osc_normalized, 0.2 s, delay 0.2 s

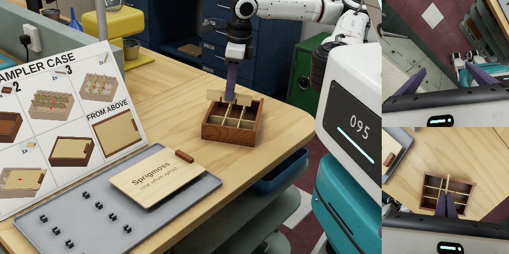R 172 -531 103, 7 -3 -100, -40 -91 0, 3. L 248 278 331, 0 0 -100, 0 -100 0, 128. Base. Camera 526 456 638, -20 -83 -53, -97 23 1

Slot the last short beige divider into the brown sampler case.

[-0.029, -0.022, -0.058, 0.000, 0.000, 0.000, 1.00, 0.000, 0.000, 0.000, 0.000, 0.000, 0.000, -1.00, 0.000, 0.000, 0.000]
